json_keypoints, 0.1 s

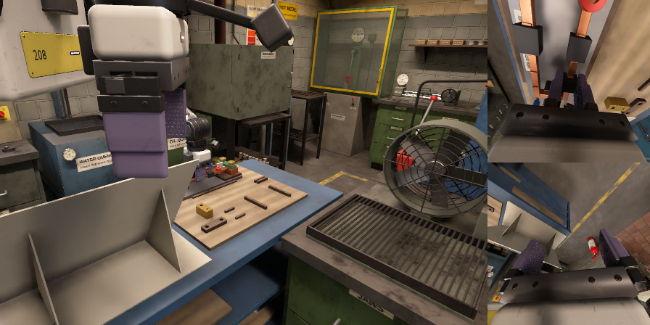R 347 -356 428, 0 0 -100, 0 -100 0, 94. L 302 367 69, 0 0 -100, 66 -75 0, 22. Base. Camera 411 -615 510, 5 93 -37, 100 -5 3
{"right": {"points": [346.6, -356.3, 548.4, 346.6, -299.5, 428.4, 346.7, -413.5, 428.5]}, "left": {"points": [302.0, 367.3, 189.1, 315.6, 351.8, 69.1, 288.0, 382.9, 69.1]}, "base": [0.0, 0.0, 0.000]}

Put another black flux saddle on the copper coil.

{"right": {"points": [346.5, -356.4, 548.7, 346.5, -299.6, 428.6, 346.6, -413.6, 428.8]}, "left": {"points": [302.0, 367.3, 187.1, 320.6, 346.1, 67.0, 283.1, 388.5, 67.1]}, "base": [-0.1, 0.0, 0.000]}
